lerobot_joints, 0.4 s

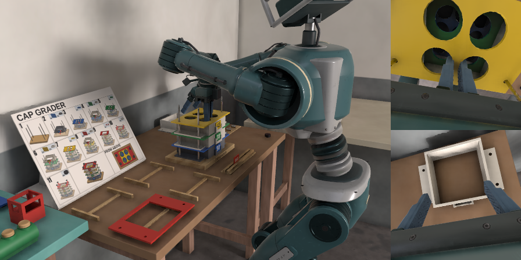R joints 91 54 -105 86 -113 48 -135, 623 -335 100, 57 -1 -82, -2 -100 0, 92. L joints 104 -1 -103 87 -74 78 -96, 397 -86 152, 0 0 -100, 0 -100 0, 9. Torso joints 333. Base. Camera -259 1159 584, 47 -82 -32, -87 -49 0
{"right_j1.pos": 90.8, "right_j2.pos": 54.1, "right_j3.pos": -105.2, "right_j4.pos": 86.3, "right_j5.pos": -113.2, "right_j6.pos": 48.3, "right_j7.pos": -134.7, "right_grip.pos": 84, "left_j1.pos": 104.4, "left_j2.pos": -1.0, "left_j3.pos": -103.5, "left_j4.pos": 87.0, "left_j5.pos": -74.4, "left_j6.pos": 77.6, "left_j7.pos": -95.7, "left_grip.pos": 8, "t1.pos": 332.8, "forward.pos": 0.0, "left.pos": 0.0, "turn_left.pos": 0.0}

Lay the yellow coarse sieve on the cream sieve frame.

{"right_j1.pos": 90.8, "right_j2.pos": 54.1, "right_j3.pos": -105.2, "right_j4.pos": 86.3, "right_j5.pos": -113.2, "right_j6.pos": 48.3, "right_j7.pos": -134.7, "right_grip.pos": 84, "left_j1.pos": 104.3, "left_j2.pos": -0.6, "left_j3.pos": -103.5, "left_j4.pos": 87.6, "left_j5.pos": -74.8, "left_j6.pos": 77.0, "left_j7.pos": -95.4, "left_grip.pos": 23, "t1.pos": 332.7, "forward.pos": 0.0, "left.pos": 0.0, "turn_left.pos": 0.0}
